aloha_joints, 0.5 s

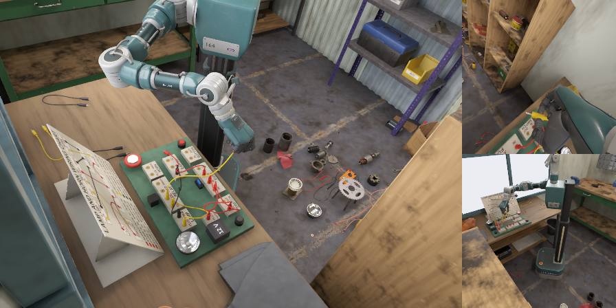R joints 77 16 -76 98 74 -66 10, 480 168 1017, -4 1 -100, 34 94 -1, 1, tips 17 35 106, 19 56 107, 6 45 63, -10 43 56, -22 42 51. Torso joints 722. Base. Camera 1211 182 1791, -67 -3 -74, -19 97 14
[1.336, 0.279, -1.319, 1.710, 1.300, -1.144, 0.179, 0.01, 0.017, 0.035, 0.106, 0.019, 0.056, 0.107, 0.006, 0.045, 0.063, -0.010, 0.043, 0.056, -0.022, 0.042, 0.051, 0.722, 0.000, 0.000, 0.000]

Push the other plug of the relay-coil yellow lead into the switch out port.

[1.362, 0.128, -1.489, 1.688, 0.858, -1.163, 0.371, 0.00, 0.018, 0.043, 0.102, 0.021, 0.048, 0.102, 0.006, 0.045, 0.063, -0.010, 0.043, 0.056, -0.021, 0.041, 0.051, 0.722, 0.000, 0.000, 0.000]
